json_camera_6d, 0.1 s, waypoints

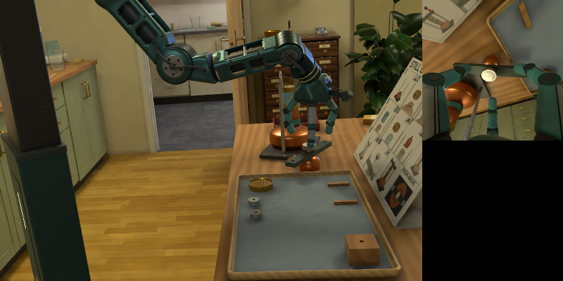R 253 -18 1236, 5 90 44, -93 19 -30, 90, tips 0 -54 152, 46 27 152, -46 27 152. Base. Camera 484, -9 -95 -30
{"arm": {"position": [0.253, -0.018, 1.236], "rotation": [0.358, 0.393, -0.847, -0.933, 0.194, -0.304], "gripper": 0.090, "thumb": [0.000, -0.054, 0.152], "index": [0.046, 0.027, 0.152], "middle": [-0.046, 0.027, 0.152]}, "base": [0.000, 0.000, 0.000]}

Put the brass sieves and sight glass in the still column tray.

{"arm": {"position": [0.253, -0.022, 1.236], "rotation": [0.370, 0.394, -0.842, -0.928, 0.198, -0.316], "gripper": 0.088, "thumb": [0.000, -0.051, 0.152], "index": [0.044, 0.025, 0.152], "middle": [-0.044, 0.025, 0.152]}, "base": [0.000, 0.000, 0.000]}
